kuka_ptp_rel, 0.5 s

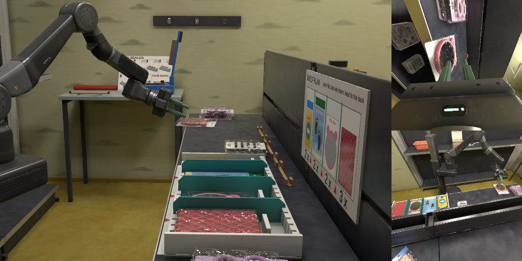R joints 13 62 58 95 -55 23, 717 -338 47, 26 -90 -34, 10 -33 94, 27. Torso joints 479. Base. Camera -819 -1061 342, 89 39 -22, 40 -92 0

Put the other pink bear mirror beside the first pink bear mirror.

PTP_REL {A1 -6.28, A2 3.93, A3 3.66, A4 -12.44, A5 -12.09, A6 13.93}
